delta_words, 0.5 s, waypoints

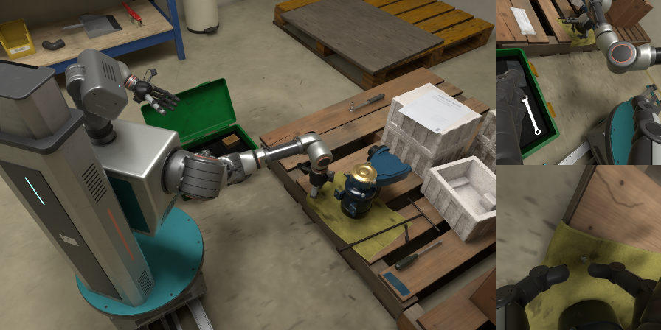R 233 1224 1008, 7 99 10, 48 -12 87, 19, tips 0 -19 129, 23 103 129, 0 18 131, -23 102 129. L -347 911 1187, 80 51 -32, -8 -43 -90, 126, tips 0 76 145, 23 -74 147, 0 -74 147, -23 -74 147. Base. Camera 1399, -3 72 69, 100 4 0

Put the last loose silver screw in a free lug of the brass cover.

R right 2 down 3 near 11 tipaway 1 cw 9 tipleft 1t500500500i500499500m500500500r500500500 Lt500500500 B500500500
